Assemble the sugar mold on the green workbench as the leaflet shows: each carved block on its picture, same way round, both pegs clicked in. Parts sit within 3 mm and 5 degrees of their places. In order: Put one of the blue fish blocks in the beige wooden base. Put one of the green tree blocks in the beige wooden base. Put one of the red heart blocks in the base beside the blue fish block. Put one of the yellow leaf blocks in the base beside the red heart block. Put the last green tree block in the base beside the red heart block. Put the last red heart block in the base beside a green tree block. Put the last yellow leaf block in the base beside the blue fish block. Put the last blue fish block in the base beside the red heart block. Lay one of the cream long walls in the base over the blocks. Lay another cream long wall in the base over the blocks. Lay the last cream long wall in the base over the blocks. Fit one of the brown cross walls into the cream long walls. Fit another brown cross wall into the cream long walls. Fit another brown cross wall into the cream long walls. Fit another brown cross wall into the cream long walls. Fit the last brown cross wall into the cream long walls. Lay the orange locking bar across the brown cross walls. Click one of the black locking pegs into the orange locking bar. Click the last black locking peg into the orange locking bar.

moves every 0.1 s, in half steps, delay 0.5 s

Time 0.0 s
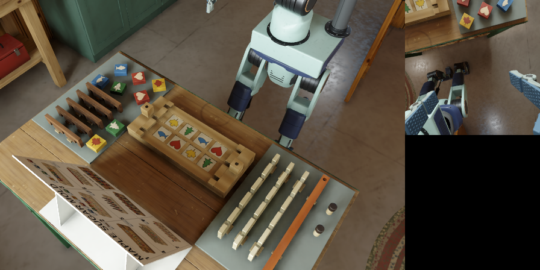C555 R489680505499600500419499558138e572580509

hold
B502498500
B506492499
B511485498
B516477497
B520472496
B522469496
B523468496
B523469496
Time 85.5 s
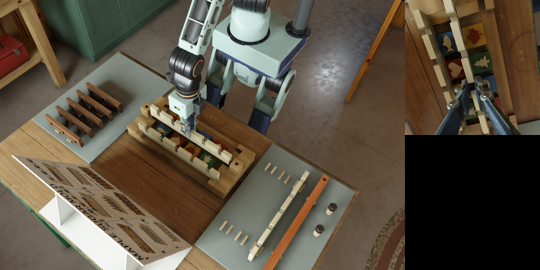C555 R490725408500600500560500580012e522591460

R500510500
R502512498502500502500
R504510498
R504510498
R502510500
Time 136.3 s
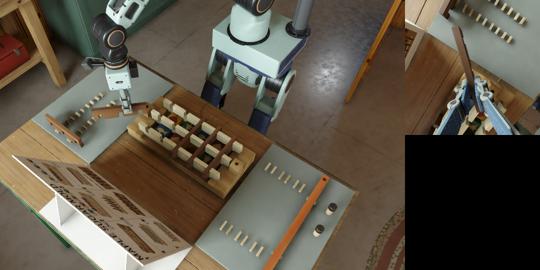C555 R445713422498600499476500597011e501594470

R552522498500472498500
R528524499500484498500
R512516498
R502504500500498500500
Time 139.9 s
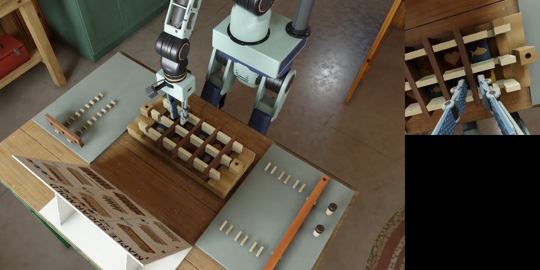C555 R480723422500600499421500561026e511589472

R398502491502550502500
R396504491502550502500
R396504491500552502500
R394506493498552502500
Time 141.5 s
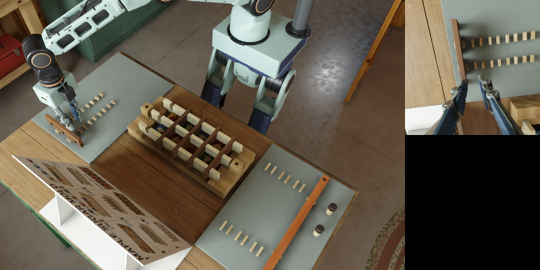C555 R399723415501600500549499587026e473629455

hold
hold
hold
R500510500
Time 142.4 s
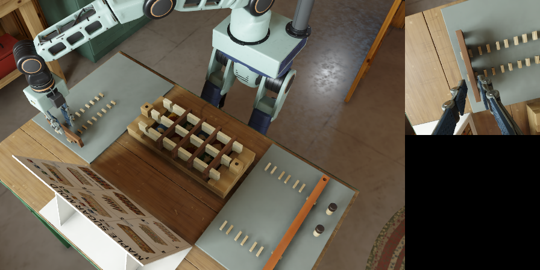C555 R391727414500600500560500580026e468640455

R500512500
hold
hold
R500500500500500500480
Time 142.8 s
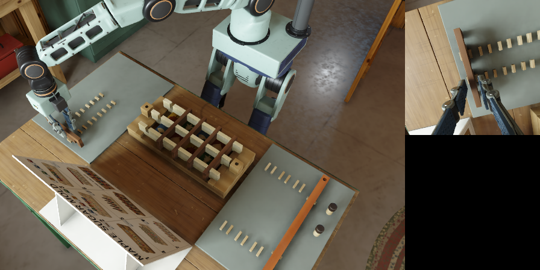C555 R391733415500600500560500580026e467643454

hold
hold
hold
hold
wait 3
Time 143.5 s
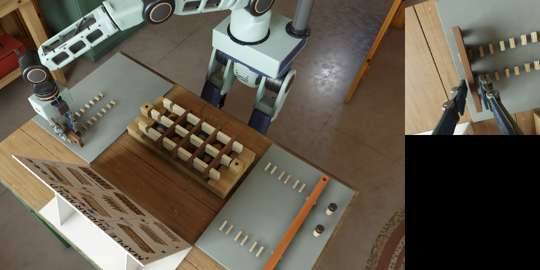C555 R391736415499600500560500580026e467644454

R500498500
R500488500
R502476500
R506460500500498500500
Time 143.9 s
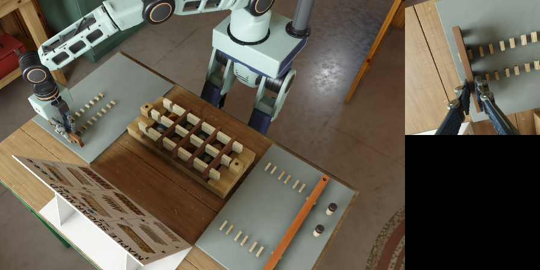C555 R391736415499600500560500580011e467644454

R514446502500492500500
R544446509500474500500
R578456516500456500500
R595464519500446500500
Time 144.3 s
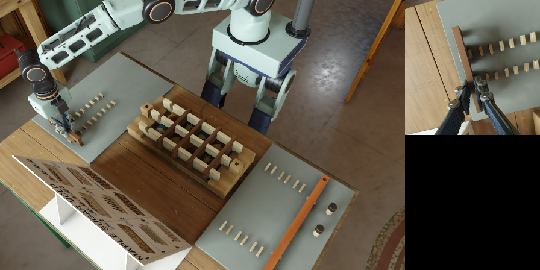C555 R391734414499600500560501580011e467643454

R601468521502442500500
R603476523502442498500e555416538
R601480523502442496500e551428542
R599482523502442496500
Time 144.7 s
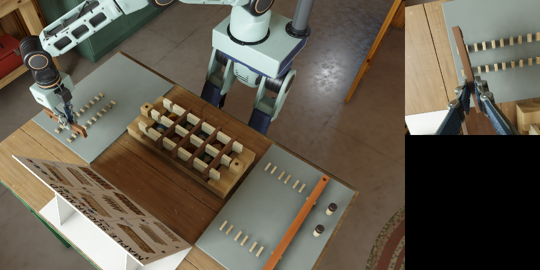C555 R398724416499600499548501588011e471632455

R601484521502442498500
R603486521502440498500
R601488521500440498500
R601492521500442498500
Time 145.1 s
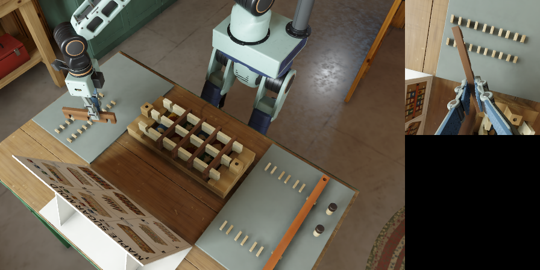C555 R420718420498600499506501600011e486609462

R599496523502444498500
R589502519502448498500
R576506514502456498500
R552512512500470498500
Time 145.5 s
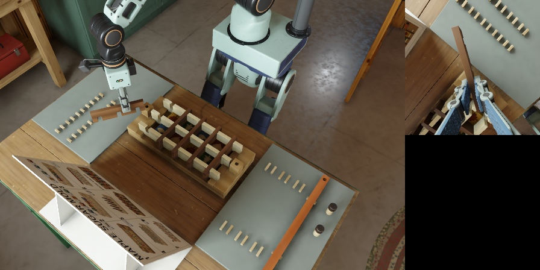C555 R443714425498600499461500592011e498596470

R534516507500482498500
R514512502500492498500
R504504500
hold
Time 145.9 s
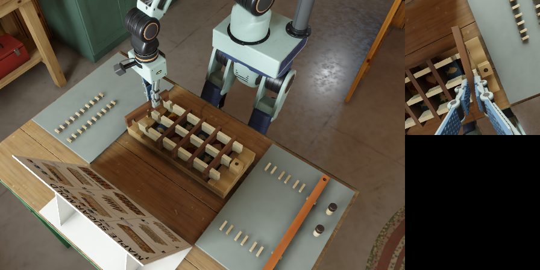C555 R463714430499600499428499569011e509588478

hold
R498508500
R498518500
R500522500
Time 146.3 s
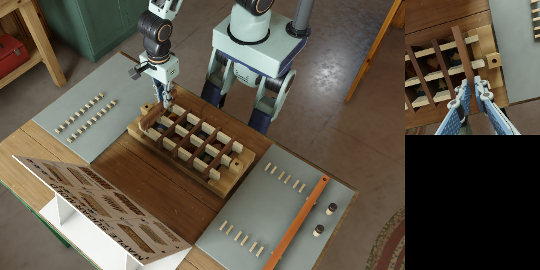C555 R469717431499600499420500560011e512587479

R500522500
R500522502
R500522500
R500524500
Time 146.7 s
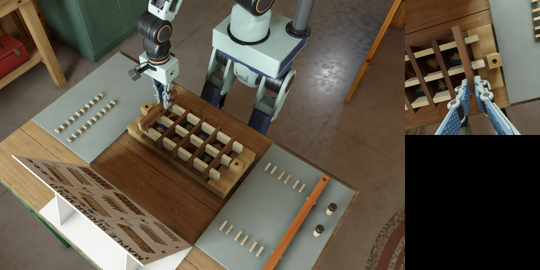C555 R469718431500600499420500560011e511587479

R500524500
R500522500
R500520500
R500514500
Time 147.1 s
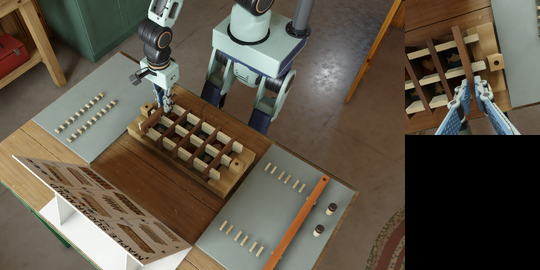C555 R469723431500600499420500560011e509588477

R500510500
hold
hold
hold
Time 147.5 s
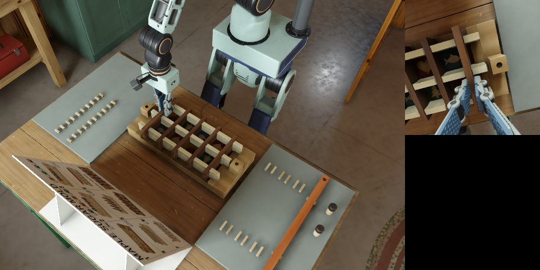C555 R469727431500600499420500560011e506590474

R500500500500500500515
hold
hold
hold
hold
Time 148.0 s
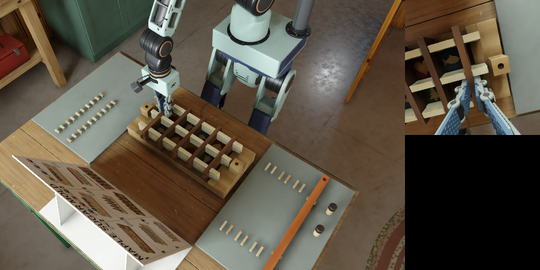C555 R469730431500600499420500560011e505591473

hold
R500494500
R500482500
R502466498
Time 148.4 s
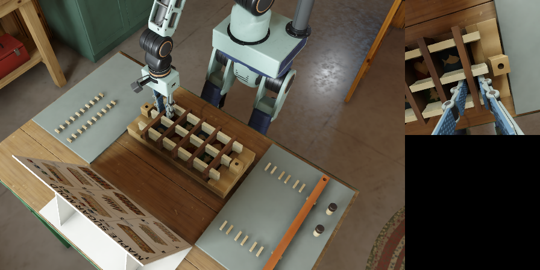C555 R469730431500600499420500560026e505591473

R506450496
R525446481
R551454456
R572470436
R580484429
R584494427
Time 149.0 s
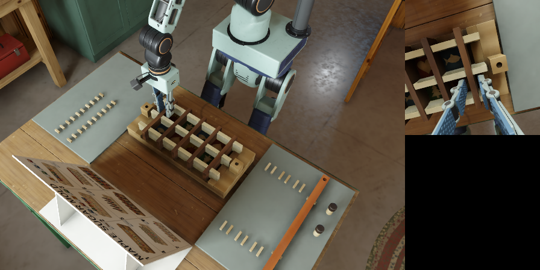C555 R469726431500600499420500560026e507590475

R584500429
R584504429
R584506429
R584508427
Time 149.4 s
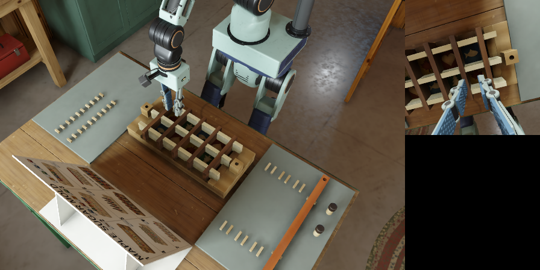C555 R479716422499600499420500560026e515586476

R582508429
R584510427
R584512427
R582514429
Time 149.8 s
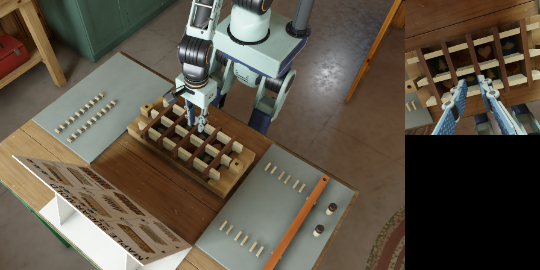C555 R498715407499600500420500560026e519588469

R582514431
R584516429
R582518429
R582520429
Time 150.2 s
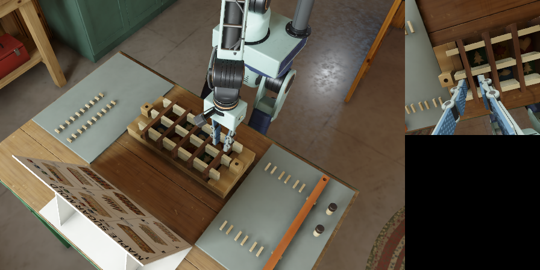C555 R517717390500600500420500560026e523592458

R582520429e532550443
R584522429e536556443
R582524429498500500500e540562445
R574526434
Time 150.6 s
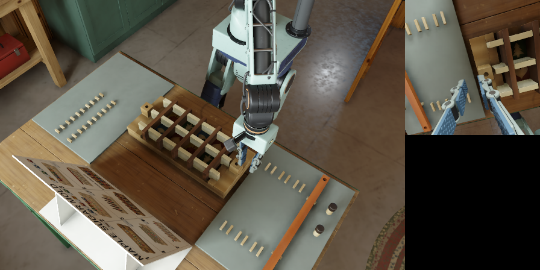C555 R535720375500600500420500560026e529599446

R564526446
R549526458498500500500
R533524471
R517518483
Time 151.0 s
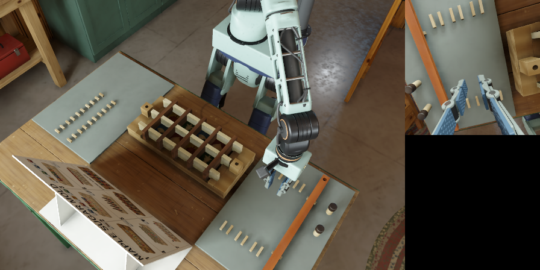C555 R551724361500600500420500560026e537611433

R506508494
hold
hold
hold
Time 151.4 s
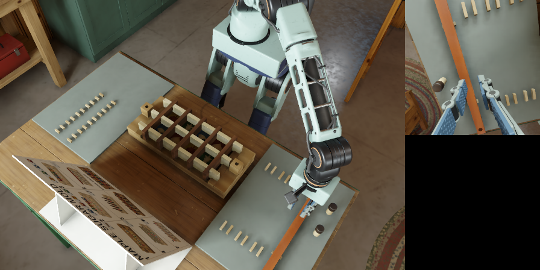C555 R568731347499600500420499560026e545624424

R500510500500500500512
R500522500
R500530500
R500530500
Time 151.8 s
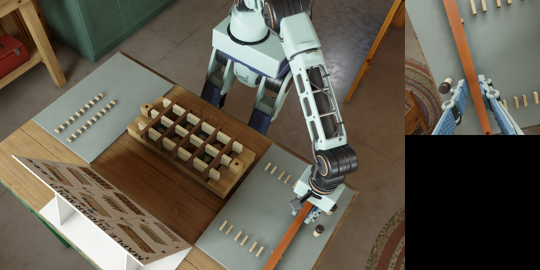C555 R570733345499600499420500560026e547627422

R500520500
hold
hold
hold
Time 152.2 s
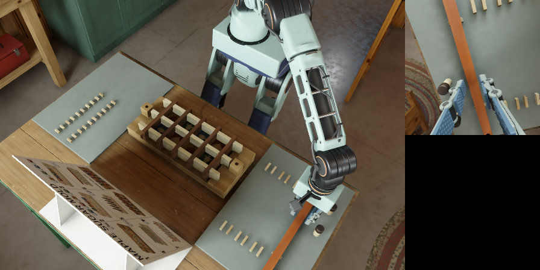C555 R570735345500600499420500560037e547628422

R500500500500500500475
hold
hold
hold
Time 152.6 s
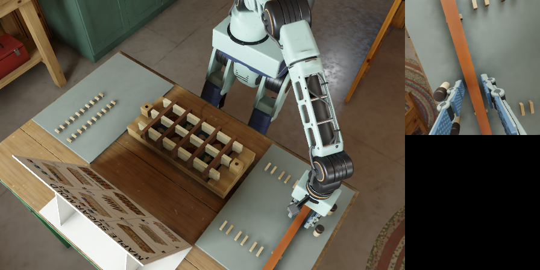C555 R570739345500600499420500560038e547630421

hold
hold
R500494500
R500482500
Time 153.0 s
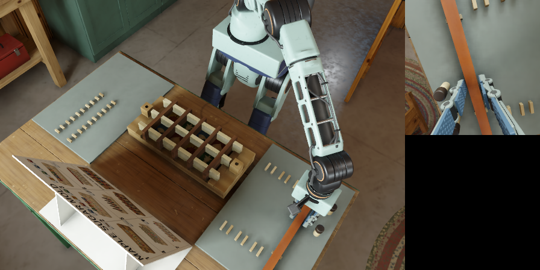C555 R570739345500600499420500560023e547630421

R492470506500504500500
R477462517500514500500
R457456535500526500500
R438456550500536500500
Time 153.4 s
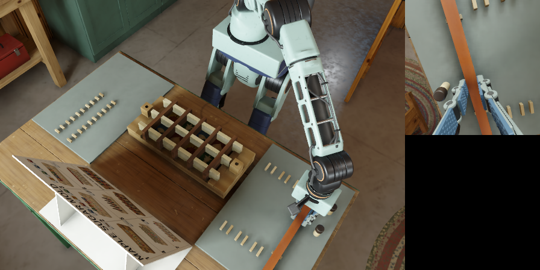C555 R570739345500600499420500560021e547630421

R424460560502544500500
R420466563502548500500
R418470563502548500500
R418474565502548500500
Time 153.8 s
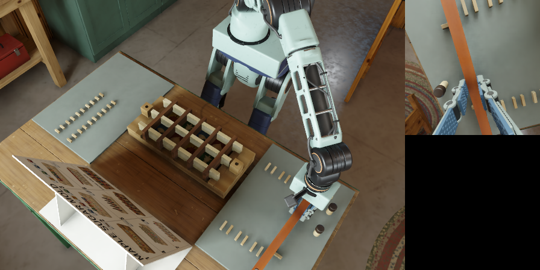C555 R568734347500600499423500564021e546625423

R418476565502550500500
R418480565502550502500
R420482563502548502500
R418484565502550500500
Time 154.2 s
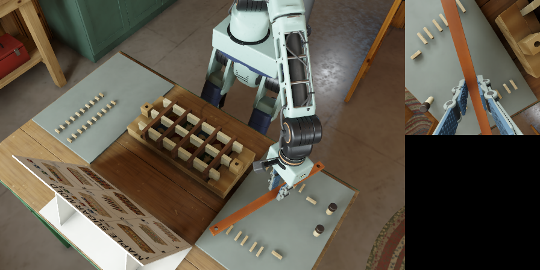C555 R553725359500600499447501585021e540610434

R416486565500550500500
R418488565500550500500
R416492567502550502500
R416496565502550502500
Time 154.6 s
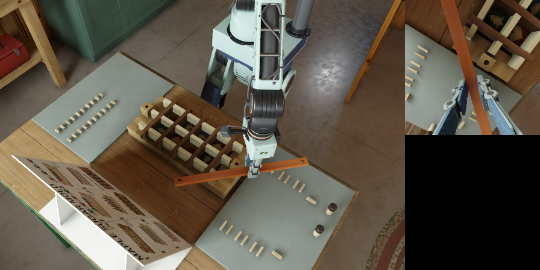C555 R532720375500600499486501599021e535599445

R422504562502546500500
R432510554502540500500
R449516540502530502500
R469520525500520502500
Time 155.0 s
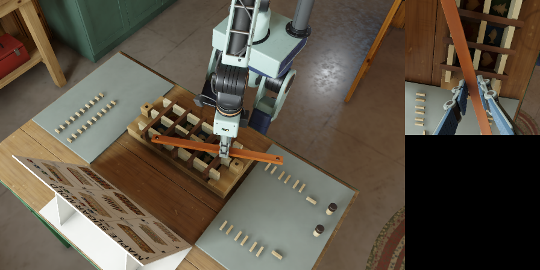C555 R516717387500600499520501598021e531593455

R484518513500510502500
R494510504
R500502500
R500498500500500500500
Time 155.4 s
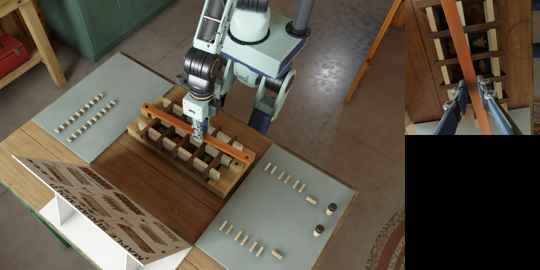C555 R498718402500600500554500584021e527590461

R500498500
R500504500
R500510498
R500514498
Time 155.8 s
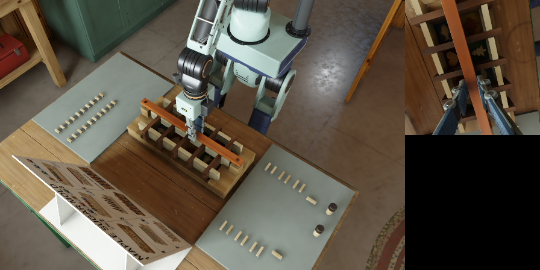C555 R495722404499600500560501580021e526591460

R500512500
R500508500
R500504500
hold
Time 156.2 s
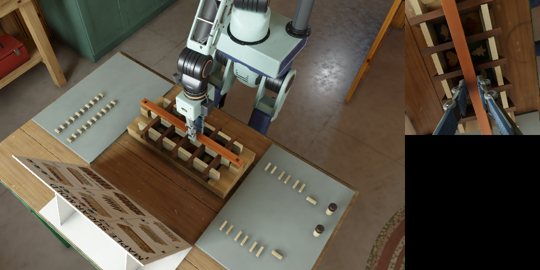C555 R495722404499600499560501580021e526591460

hold
R500502500500500502515
hold
hold
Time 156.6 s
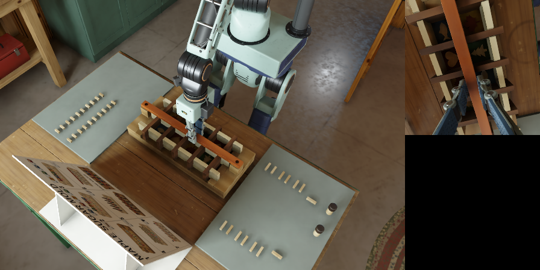C555 R495724404499600499560501580021e525592458

hold
R500494500
R500482500
R506468496500498500500
R520458491500492498500
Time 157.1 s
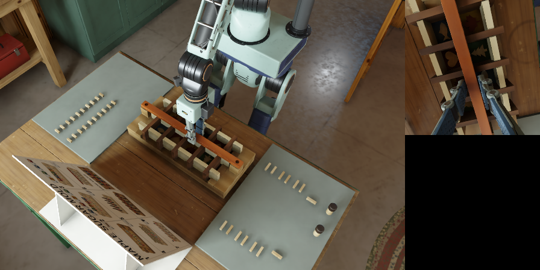C555 R495725404499600499560501580033e525592458

R543460477500480500500
R571472462500468500500
R590484451502460500500
R596492447502456500500
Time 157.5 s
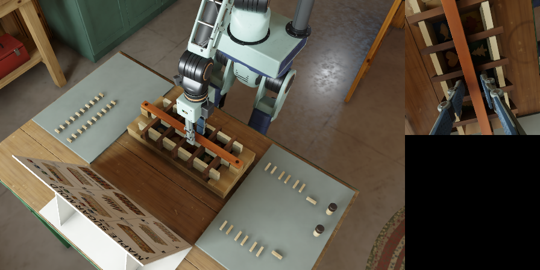C555 R495723404499600499560501580036e526591459

R598498447500454500500e515510478
R598500447500454498500
R598502447500454498500
R596506447500456498500
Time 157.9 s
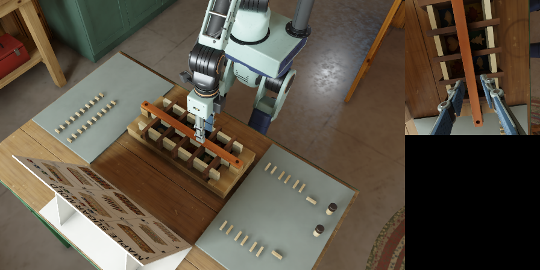C555 R504715399499600499548501588036e530589463

R598506447500456500500
R596508449498456500500
R598510449498454498500
R596512449500456498500
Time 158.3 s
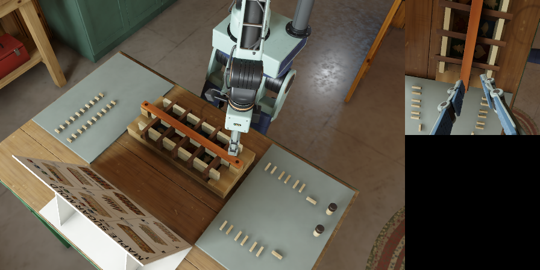C555 R523714389498600500519501598036e534591458

R598514447500456498500
R596516447498456500500
R596516447498456500500
R596518449500456498500
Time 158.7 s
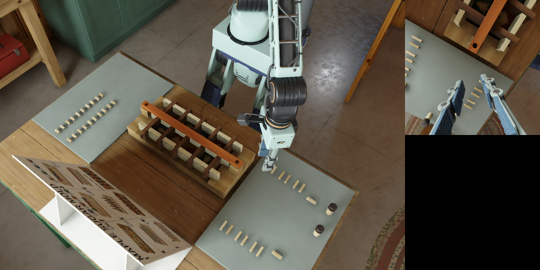C555 R547715376499600500481500598036e540596449

R588522453500460498500
R573524460498466500500
R557524470498474500500
R539524479498482498500
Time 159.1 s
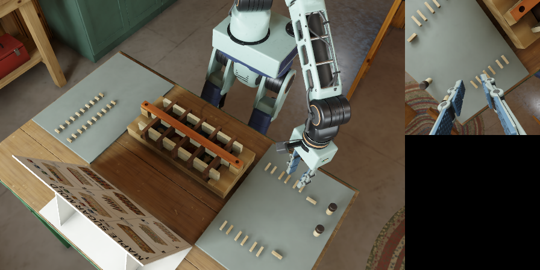C555 R566717366499600500453499588036e547606438

R522518489498490498500
hold
R502500498
hold
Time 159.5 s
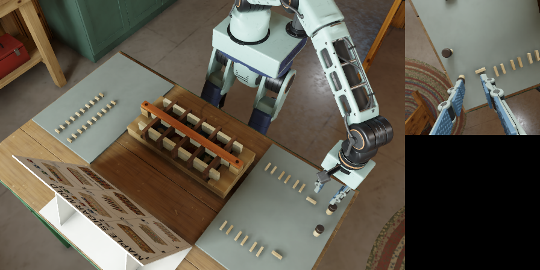C555 R587722355499600500426499567036e555619429

hold
R498514500
R498526500
R500534500
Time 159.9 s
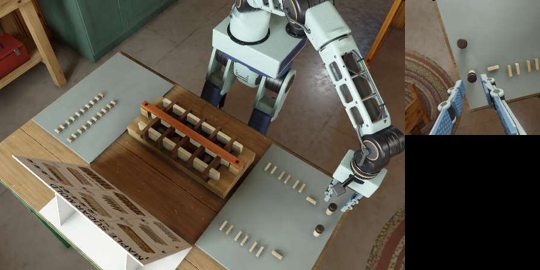C555 R593726352499600500420499560036e558624426

R500530500
R500518500
hold
hold
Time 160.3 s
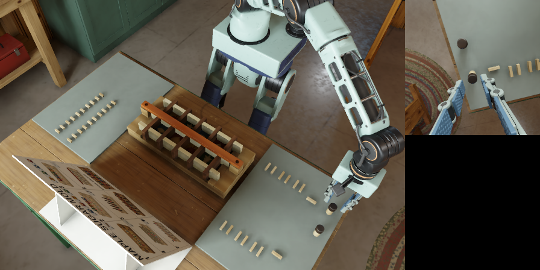C555 R593728352499600499420500560036e558625426

hold
R500500500500498500477
hold
hold
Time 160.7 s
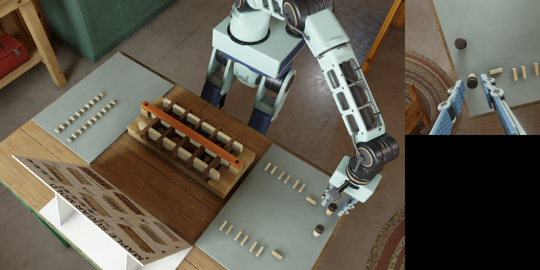C555 R593733352499600499420500560036e559627424

hold
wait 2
R500494500500500500492
R500484500
R500466500
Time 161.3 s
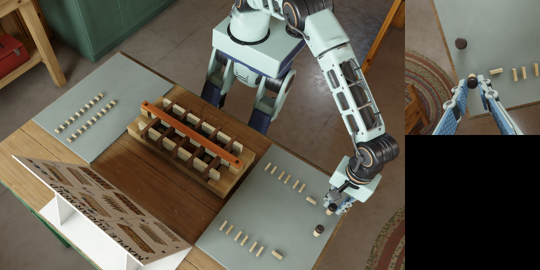C555 R593733352499600499420500560021e559627424

R500448500
R492430504
R478418511
R453424521
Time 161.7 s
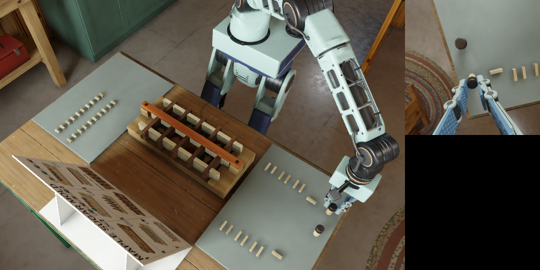C555 R593733352499600499420500560021e558627424

R427448532
R411468539
R405478543
R403484543502502500500
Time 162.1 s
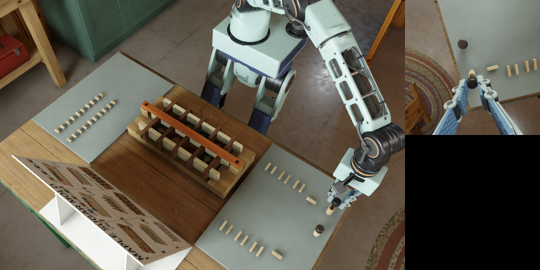C555 R593722352499600499420500559021e557622427

R401488545
R401492545e449464540
R401494543e453470539
R401498543
